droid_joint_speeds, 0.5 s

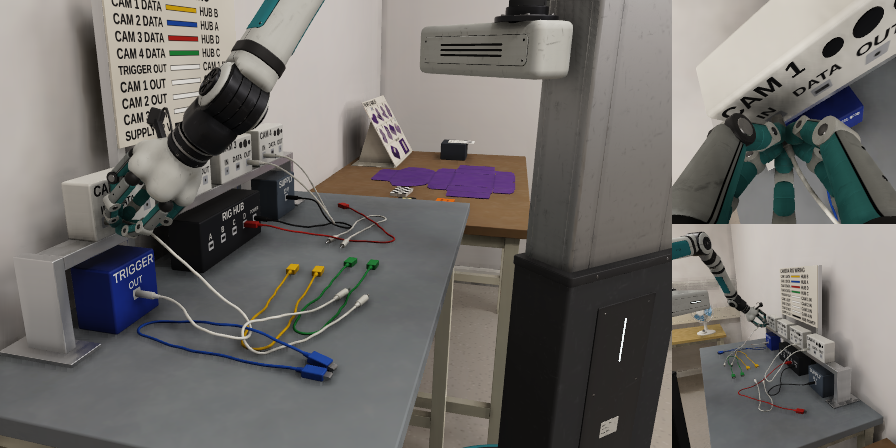R joints -96 68 75 -87 34 -55, 121 748 172, 51 53 -68, -47 -49 -73, 9, tips 0 -9 144, 10 -1 144, 8 12 146, -8 11 146, -9 -1 144. Torso joints 930. Base. Camera -721 847 401, 85 -45 -29, -47 -88 0

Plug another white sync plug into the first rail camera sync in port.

[-0.03, -0.04, 0.09, -0.05, 0.02, 0.09, 0.94, 0.000, -0.015, 0.007, 0.025, -0.004, 0.014, 0.019, 0.029, 0.019, -0.018, 0.029, 0.019, -0.023, -0.002, 0.013, 0.000, 0.001, 0.001, -0.001]
